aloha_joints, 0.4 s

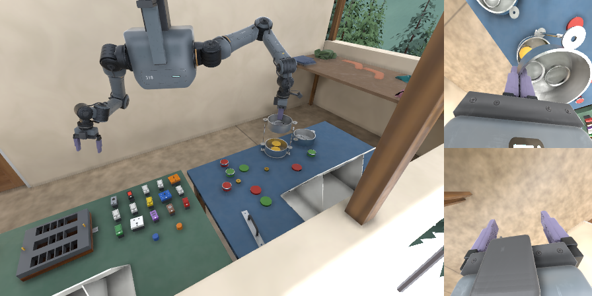R joints -33 15 13 139 51 -103 -51, 249 -427 150, 17 -18 -97, -1 -98 18, 94. L joints 64 127 -93 116 -61 3 -28, 114 625 208, 0 0 -100, 95 -30 0, 7. Torso joints 508. Base. Camera 1213 240 835, -80 3 -60, 6 100 -3
[1.113, 2.220, -1.626, 2.027, -1.069, 0.060, -0.486, 0.08, -0.571, 0.269, 0.222, 2.426, 0.890, -1.790, -0.882, 1.00, 0.508, 0.000, 0.000, 0.000]

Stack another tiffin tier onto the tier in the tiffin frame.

[1.115, 2.183, -1.704, 2.000, -0.996, 0.029, -0.494, 0.00, -0.571, 0.269, 0.221, 2.426, 0.890, -1.789, -0.881, 1.00, 0.508, 0.000, 0.000, 0.000]
